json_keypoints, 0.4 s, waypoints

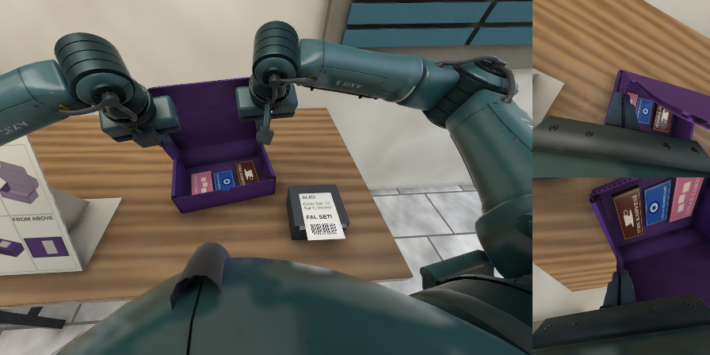R 500 -109 957, 51 -1 -86, 6 100 2, 2. L 499 116 957, 50 1 -86, 5 -100 2, 2. Base. Head -14 49. Camera 105 -19 1229, 64 -16 -75, -25 -97 0
{"right": {"points": [439.1, -107.8, 1060.6, 499.3, -119.9, 956.8, 500.5, -97.7, 957.3]}, "left": {"points": [438.9, 114.4, 1060.1, 500.1, 104.5, 956.8, 498.9, 126.7, 956.3]}, "base": [0.0, 0.0, 0.000], "head": [-0.251, 0.851]}

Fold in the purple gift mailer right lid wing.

{"right": {"points": [385.0, -110.6, 1009.3, 472.6, -121.3, 927.4, 472.9, -101.3, 927.6]}, "left": {"points": [384.5, 116.4, 1011.3, 472.3, 107.1, 929.4, 471.9, 127.3, 929.3]}, "base": [-0.1, 0.2, 0.000]}
